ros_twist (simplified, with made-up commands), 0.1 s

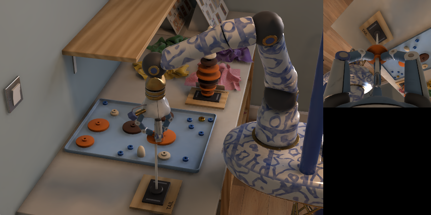R 405 255 246, 0 0 -100, 50 -87 0, 16, tips 0 -17 131, 14 10 132, -12 8 131. Base. Camera -33 1492 1184, 27 -80 -54, -95 -32 -1

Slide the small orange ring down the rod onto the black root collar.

twist: {linear: {x: 0.000, y: 0.000, z: 0.000}, angular: {x: 0.00, y: 0.00, z: 0.00}}
gripper: {position: 0.001}
thumb: {thumb_x: 0.000, thumb_y: 0.000, thumb_z: 0.000}
index: {index_x: 0.000, index_y: 0.000, index_z: 0.000}
middle: {middle_x: 0.000, middle_y: 0.000, middle_z: 0.000}
cmd_vel: {linear: {x: 0.000, y: 0.000}, angular: {z: 0.00}}
